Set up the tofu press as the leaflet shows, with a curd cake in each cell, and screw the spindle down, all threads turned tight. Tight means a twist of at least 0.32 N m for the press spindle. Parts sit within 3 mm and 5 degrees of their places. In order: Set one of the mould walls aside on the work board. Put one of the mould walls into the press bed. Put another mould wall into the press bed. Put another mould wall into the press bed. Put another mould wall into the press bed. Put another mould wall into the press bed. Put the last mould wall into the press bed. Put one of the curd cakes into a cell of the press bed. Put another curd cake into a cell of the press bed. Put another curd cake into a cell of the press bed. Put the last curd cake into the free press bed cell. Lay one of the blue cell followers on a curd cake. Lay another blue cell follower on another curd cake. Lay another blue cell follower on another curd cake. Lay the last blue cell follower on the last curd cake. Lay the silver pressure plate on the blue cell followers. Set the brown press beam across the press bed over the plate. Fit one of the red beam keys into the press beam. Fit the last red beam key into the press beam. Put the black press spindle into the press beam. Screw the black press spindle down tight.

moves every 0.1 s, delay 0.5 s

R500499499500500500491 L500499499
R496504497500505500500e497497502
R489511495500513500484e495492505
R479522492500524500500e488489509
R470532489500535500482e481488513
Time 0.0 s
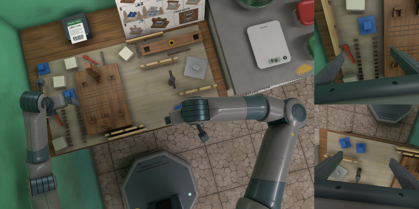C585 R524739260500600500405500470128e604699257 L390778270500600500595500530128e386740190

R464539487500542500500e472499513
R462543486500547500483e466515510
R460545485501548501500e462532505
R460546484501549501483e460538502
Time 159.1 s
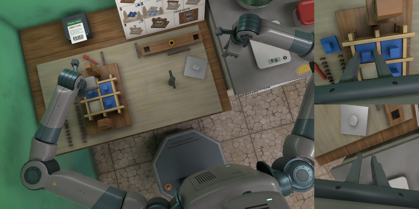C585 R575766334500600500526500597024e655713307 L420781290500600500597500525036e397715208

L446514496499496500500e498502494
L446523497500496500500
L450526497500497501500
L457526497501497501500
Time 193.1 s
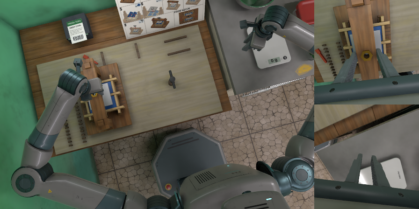C585 R598766341500600500526500597024e671714299 L431758284500600500597500524052e397702206

L501502499
hold
hold
L500501499500500500514
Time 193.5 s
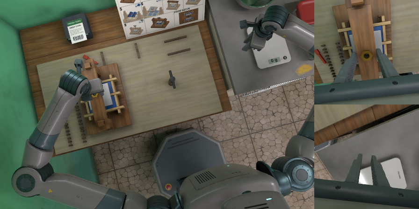C585 R598766341500600500526500597024e671714299 L430760284500600500597500524052e397704206

L500501499500500500512
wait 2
L501492499
L500481499
L495467497500499500497
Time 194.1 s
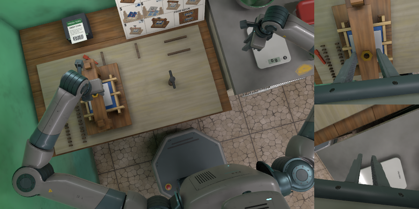C585 R598766341500600500526500597024e671714299 L431761284500600500597500524060e397704206

L485457494500498500507e500482495
L471465490500496500495
L457487486500494500500
L449514483500492500496
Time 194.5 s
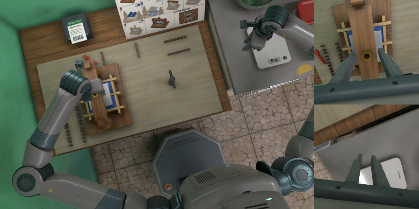C585 R598766341500600500526500597024e671714299 L430762284500600500597500524064e397704206

L445532482500492500500
R500499499 L447542483500492500496
L449544483500493500500
L450545483500493501496e496513480
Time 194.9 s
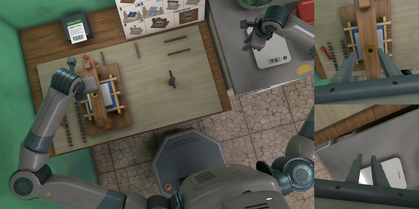C585 R598766341500600500526500597024e671714299 L426750283500600501596500526056e397699204

L450544483500493501500
L450544483500492501496
L450544484500492501500
L451544484500492501496
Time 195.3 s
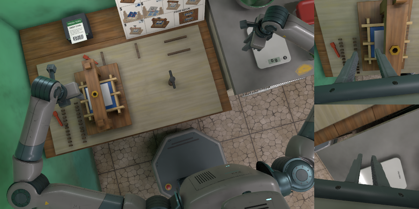C585 R598766341500600500526500597024e671714299 L409757278501600500594499535048e394704194

L452542485500493501500
L459536486501494501500
L469527489501496501500
L481517493501497501500
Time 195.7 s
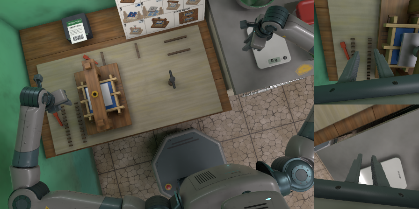C585 R598766341500600500526500597024e671714299 L392773273501600500591499542040e392708187

L491507496
L497502498500499501503
L500499499
L501499499500500500495
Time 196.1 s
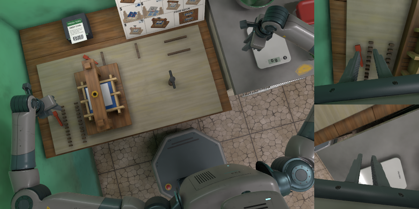C585 R598765341500600500526500597024e671714299 L376787268501600499587500550036e392713184

hold
hold
hold
hold
